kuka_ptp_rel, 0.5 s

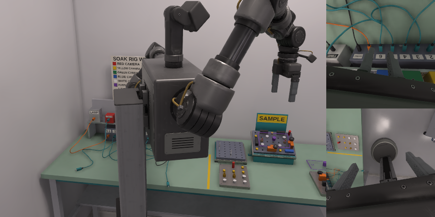R joints 153 -4 -135 101 -28 54 -161, 456 -28 559, 0 0 -100, 0 -100 0, 110. L joints 149 81 86 106 48 -20 137, 7 691 147, 19 27 -94, -81 58 0, 30. Torso joints 918. Base. Camera -160 -1023 883, 16 93 -33, 99 -17 0

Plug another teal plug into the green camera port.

R: PTP_REL {A1 0.00, A2 -0.02, A3 0.07, A4 0.09, A5 0.00, A6 -0.09, A7 0.10}
L: PTP_REL {A1 -8.17, A2 -2.24, A3 -4.22, A4 2.89, A5 11.03, A6 9.48, A7 -20.52}
